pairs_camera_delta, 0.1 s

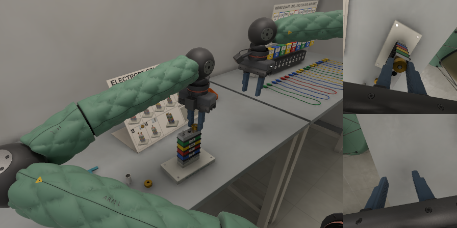R 300 -89 816, 2 86 50, -61 -39 69, 46. L 80 36 722, 1 86 51, 79 30 -53, 25. Camera 561, -2 -86 -51

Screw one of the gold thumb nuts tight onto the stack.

R: position x=+0 y=+0 z=+0 | L: position x=+1 y=-1 z=+0 rotation rx=+0.0 ry=+1.4 rz=+0.7 grip=-25
